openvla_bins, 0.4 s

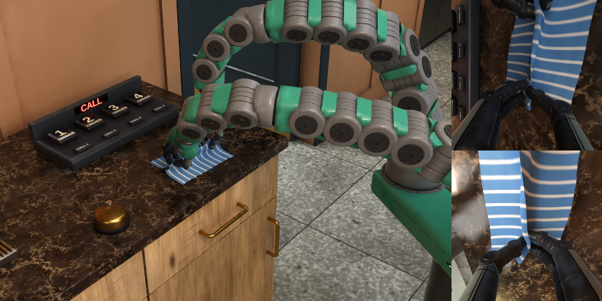R -46 -22 1702, -1 85 53, -74 -37 56, 0, tips 0 -6 147, 12 6 147, -12 6 148. L -137 27 1615, -27 43 86, 66 73 -16, 0, tips 0 5 147, 12 -7 147, -12 -8 148. Camera 907, -1 -85 -53

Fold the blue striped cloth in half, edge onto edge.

119 89 113 135 118 144 0 128 128 128 128 128 128 128 128 128 119 92 115 142 119 140 0 128 128 128 128 128 128 128 128 128
